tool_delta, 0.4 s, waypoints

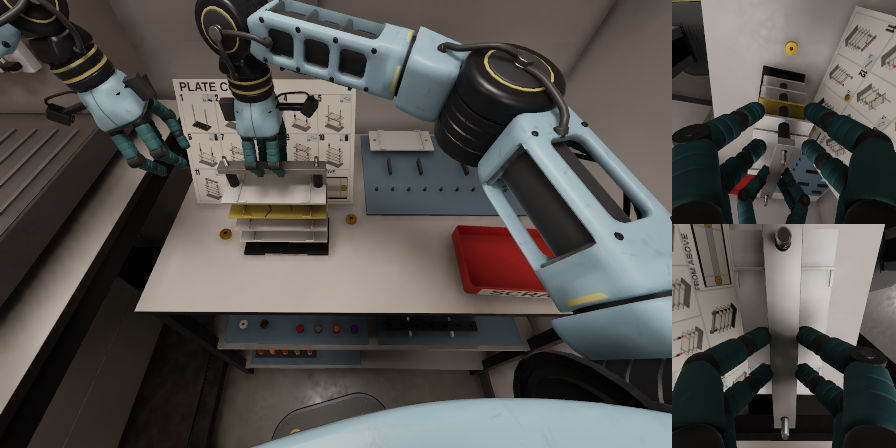R -117 338 387, 0 100 1, 0 1 -100, 18, tips 19 -17 130, 19 17 131, -19 17 130, -19 -17 130. L -276 304 370, 25 97 6, -21 -1 98, 31, tips 18 24 131, 19 -23 131, -19 -24 131, -19 24 131. Base. Camera 574, 0 80 60, 100 0 0

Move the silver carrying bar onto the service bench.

R500500462500500500485t500516493i500473486m500474487r500525487 L500500500500500500501t500500500i500500500m500500500r500500500 B500500500
